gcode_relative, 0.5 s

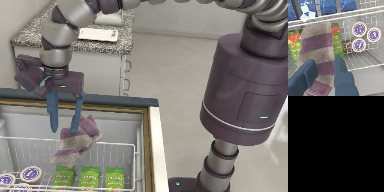R 249 -663 923, 0 -6 -100, 0 -100 6, 39. Camera 901 -467 1462, -85 7 -53, 2 99 10

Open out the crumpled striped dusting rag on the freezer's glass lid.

G91 G1 X8.3 Y1.5 Z-56.9 A-0.5 B-0.1 C-0.6 S38.4
